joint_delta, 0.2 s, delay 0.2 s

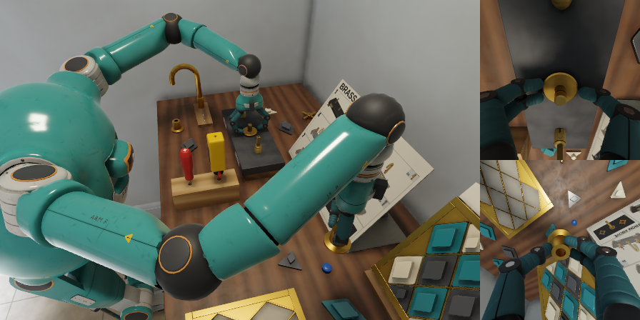R joints 101 66 -45 66 83 -116 -38, 585 -364 232, -1 0 -100, 50 87 0, 20, tips 0 -20 145, 12 14 146, -12 20 146. L joints 115 63 -95 90 -77 76 48, 553 200 71, 0 0 -100, 100 -3 0, 49, tips 0 36 133, 12 -31 132, -12 -31 132. Torso joints 419. Base. Camera 348 -658 692, 15 74 -65, 98 -21 -2

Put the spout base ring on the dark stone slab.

R500500500500500500500485t500525488i500485494m500476489 L519508513503513526481514t500506506i500492508m500492508 B500500500
